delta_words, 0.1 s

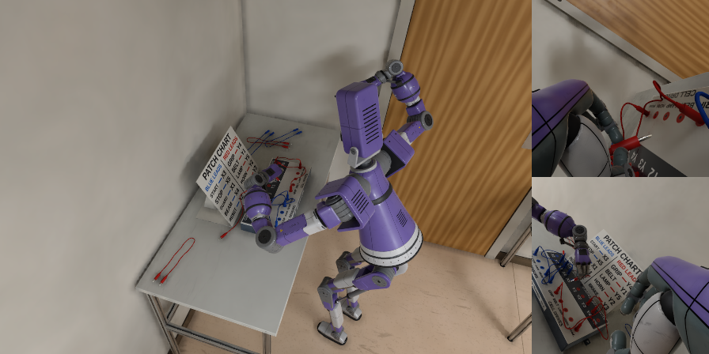R 435 1048 1554, -26 96 -8, -93 -27 -26, 11, tips 17 28 106, 18 65 108, 6 44 74, -10 40 66. L 41 1339 1360, 9 82 57, -72 45 -53, 1, tips 18 -34 106, 19 -55 108, 6 -45 62, -10 -44 56. Base. Camera 1466, 0 70 71, 100 1 0

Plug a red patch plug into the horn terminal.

R right 0 tipaway 0 open 1t501499501i499500499m500500500r500500500 L right 32 up 2 away 43 tipaway 11 cw 10 tipleft 11 close 1t500493496i502508495m500500500r500500500
